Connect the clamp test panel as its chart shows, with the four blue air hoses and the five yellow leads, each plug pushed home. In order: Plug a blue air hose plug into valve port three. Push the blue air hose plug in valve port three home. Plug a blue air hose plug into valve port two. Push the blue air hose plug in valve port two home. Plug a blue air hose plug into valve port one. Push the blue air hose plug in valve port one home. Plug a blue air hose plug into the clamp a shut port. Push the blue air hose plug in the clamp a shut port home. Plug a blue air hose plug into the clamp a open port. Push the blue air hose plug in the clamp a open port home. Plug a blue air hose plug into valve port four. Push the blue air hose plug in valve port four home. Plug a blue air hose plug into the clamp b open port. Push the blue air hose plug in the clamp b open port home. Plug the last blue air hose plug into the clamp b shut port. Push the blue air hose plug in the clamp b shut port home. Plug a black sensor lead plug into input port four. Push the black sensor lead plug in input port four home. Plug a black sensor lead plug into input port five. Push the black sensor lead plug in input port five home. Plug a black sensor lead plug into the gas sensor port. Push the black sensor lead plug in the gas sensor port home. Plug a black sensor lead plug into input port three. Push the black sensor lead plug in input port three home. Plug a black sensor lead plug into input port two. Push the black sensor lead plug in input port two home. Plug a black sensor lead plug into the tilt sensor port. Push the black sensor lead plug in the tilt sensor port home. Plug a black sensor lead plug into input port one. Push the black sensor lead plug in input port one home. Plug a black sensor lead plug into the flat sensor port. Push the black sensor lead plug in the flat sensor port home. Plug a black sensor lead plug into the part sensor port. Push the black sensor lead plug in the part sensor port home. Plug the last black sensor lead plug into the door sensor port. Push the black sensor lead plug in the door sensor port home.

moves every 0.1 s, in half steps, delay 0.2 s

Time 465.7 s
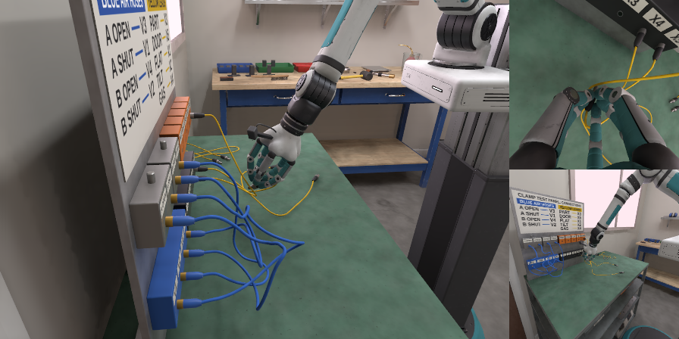C527 R508602428453588503533515593011t500488647i513496647m507510646r493515649l486492648e589465459

Rr498484493l507513494
Rr498483493l508513494
Rr498483493l508514494
Rr498482493l509515493
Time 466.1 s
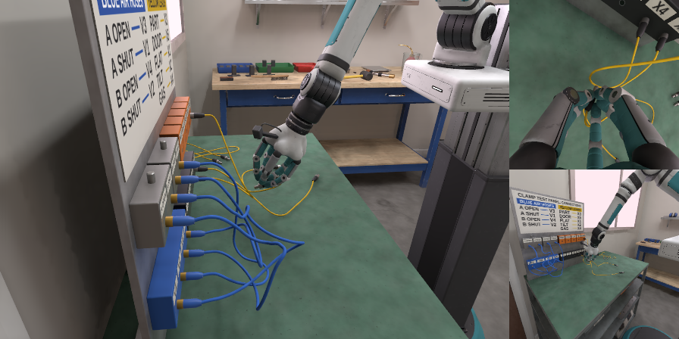C527 R511602429454589503534514593010t500488647i513496647m507510646r494514648l486492648e590464459

Rr498482492l509516492
Rr498481492
Rr498480491l510517491
hold
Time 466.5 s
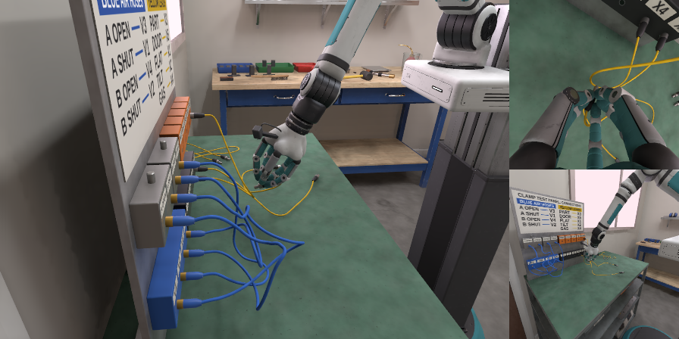C527 R511602429455589503534514593010t500488647i513496647m507510646r493514648l486492648e590464459

R504500499r498479491l510518491
R509512485501494504500r498478490l511519491
R513526472500488510500l511519490
R518532468499486511500r497477489l511520490
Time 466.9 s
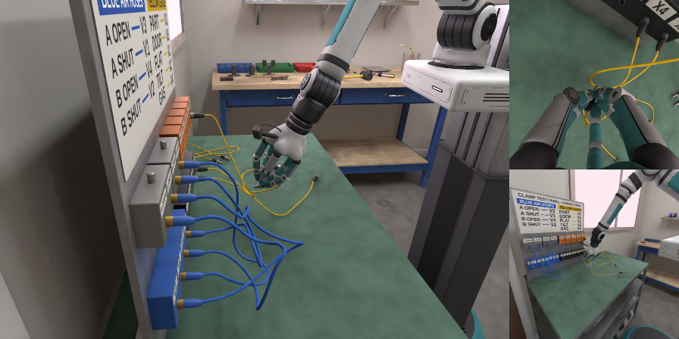C527 R511602429455589503534514593010t500488647i513496647m507510646r494514648l487493648e590464459

R518530471499486511500l512520489
R516530472497486512500r497476488l512521488
R515532470498484514500r497475488
R514538469500482516500l513522488
